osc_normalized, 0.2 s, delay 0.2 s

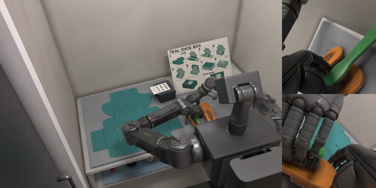R 529 -38 67, 0 16 -99, 0 99 16, 51, tips 12 7 104, 17 72 105, 3 69 105, -11 64 102, -23 66 91. L 449 -33 76, 34 -5 -94, 4 100 -3, 23, tips 16 -26 104, 19 -62 105, 3 -61 103, -11 -59 102, -23 -58 92. Base. Camera -482 440 1203, 73 -13 -67, -26 -96 -9

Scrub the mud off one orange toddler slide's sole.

[0.000, 0.000, 0.000, 0.000, 0.000, 0.000, 0.10, 0.000, 0.000, 0.000, 0.000, 0.007, 0.000, 0.003, 0.006, 0.004, 0.000, 0.000, 0.000, 0.000, 0.000, 0.000, -0.066, -0.012, -0.030, 0.000, 0.000, 0.000, 0.80, 0.000, 0.000, 0.000, 0.001, 0.010, -0.005, 0.000, 0.000, 0.000, 0.000, 0.000, 0.000, 0.000, 0.000, 0.000, 0.000, 0.000, 0.000]
